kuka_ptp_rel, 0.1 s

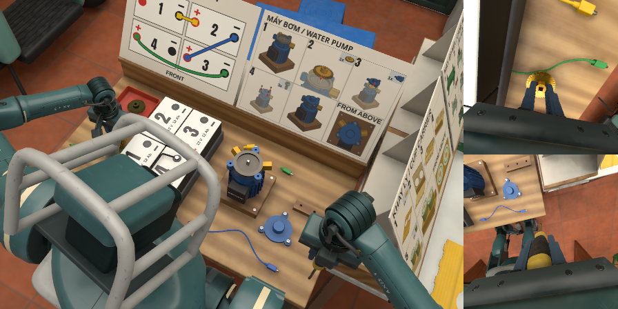R joints 109 80 -71 140 -58 110 -114, 244 -282 327, 0 0 -100, 0 -100 0, 29. L joints 63 72 -82 100 -101 74 -145, 413 396 48, 0 0 -100, -10 100 0, 19. Torso joints 354. Base. Camera -98 -231 1163, 48 22 -85, 47 -88 3

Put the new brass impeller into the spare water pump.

R: PTP_REL {A1 -0.01, A2 0.06, A3 0.00, A4 0.02, A5 -0.01, A6 -0.01, A7 -0.04}
R: GRIP(0.1)
L: PTP_REL {A1 0.58, A2 0.40, A3 0.44, A4 0.61, A5 0.38, A6 0.96, A7 0.06}
L: GRIP(0.0)
